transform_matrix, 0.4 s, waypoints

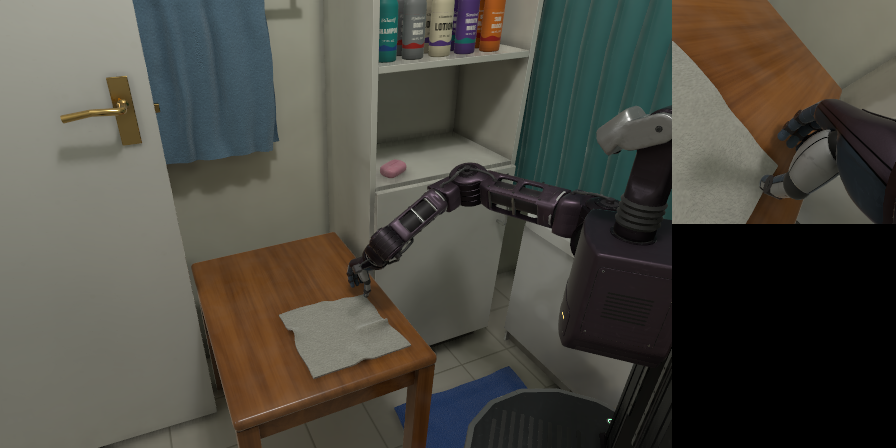R 581 -123 535, -3 3 -100, 80 -60 -4, 42, tips 12 12 104, 18 67 105, 3 67 105, -10 67 103, -23 69 92. Camera 239 829 1299, 34 -80 -49, -92 -38 -2
matrix: 0.598 0.801 -0.031 0.581 0.801 -0.598 0.027 -0.123 0.003 -0.041 -0.999 0.535; gripper: 0.042; thumb: 0.012 0.012 0.104; index: 0.018 0.067 0.105; middle: 0.003 0.067 0.105; ring: -0.010 0.067 0.103; little: -0.023 0.069 0.092

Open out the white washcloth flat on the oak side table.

matrix: 0.570 0.821 -0.033 0.582 0.821 -0.570 0.018 -0.121 -0.004 -0.038 -0.999 0.522; thumb: 0.013 0.012 0.104
